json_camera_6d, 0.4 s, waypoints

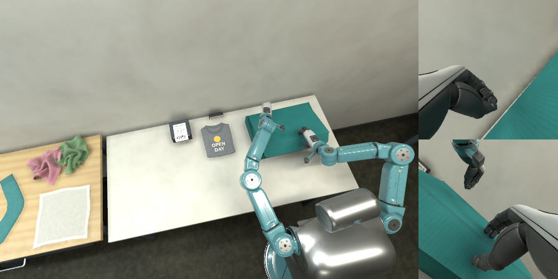R 501 -4 1299, -3 9 100, -22 -97 9, 48, tips 15 15 125, 21 78 125, 4 78 126. L 325 -161 1383, 11 5 99, -4 100 -4, 0, tips 15 -43 123, 21 -52 125, 4 -49 124. Base. Camera 1344, -5 -42 -90
{"right": {"position": [0.501, -0.004, 1.299], "rotation": [-0.975, 0.217, -0.045, -0.220, -0.972, 0.086], "gripper": 0.048, "thumb": [0.015, 0.015, 0.125], "index": [0.021, 0.078, 0.125], "middle": [0.004, 0.078, 0.126]}, "left": {"position": [0.325, -0.161, 1.383], "rotation": [0.993, 0.031, -0.114, -0.036, 0.999, -0.041], "gripper": 0.000, "thumb": [0.015, -0.043, 0.123], "index": [0.021, -0.052, 0.125], "middle": [0.004, -0.049, 0.124]}, "base": [0.000, 0.000, 0.000]}

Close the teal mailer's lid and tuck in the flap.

{"right": {"position": [0.501, -0.004, 1.300], "rotation": [-0.975, 0.217, -0.046, -0.220, -0.972, 0.086], "gripper": 0.046, "thumb": [0.015, 0.017, 0.125], "index": [0.021, 0.077, 0.125], "middle": [0.004, 0.076, 0.125]}, "left": {"position": [0.336, -0.175, 1.418], "rotation": [0.995, -0.066, -0.078, 0.062, 0.997, -0.053], "gripper": 0.000, "thumb": [0.015, -0.046, 0.122], "index": [0.022, -0.049, 0.124], "middle": [0.004, -0.049, 0.125]}, "base": [0.000, 0.000, 0.000]}
